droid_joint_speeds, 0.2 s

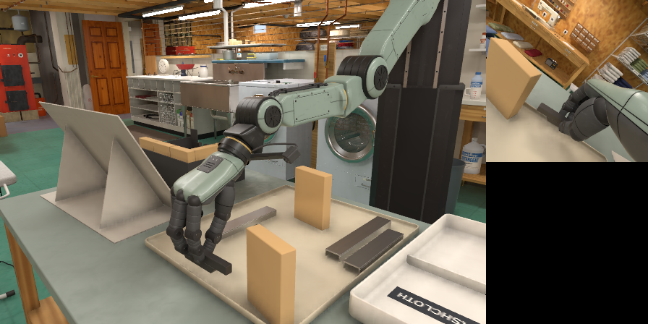R joints 22 43 45 4 -40 -5, 833 -279 61, 17 -6 -98, 93 -32 18, 8, tips 19 43 149, 31 69 150, 7 71 149, -13 50 70. Torso joints 738. Base. Camera 1277 37 370, -85 -45 -28, -46 89 -2

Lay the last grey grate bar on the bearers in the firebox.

[0.00, 0.02, -0.01, 0.00, -0.01, 0.00, 1.00, 0.000, 0.000, 0.000, 0.000, 0.000, 0.000, 0.000, 0.000, 0.000, 0.000, 0.000, 0.000, 0.000, 0.000, 0.000, 0.00]
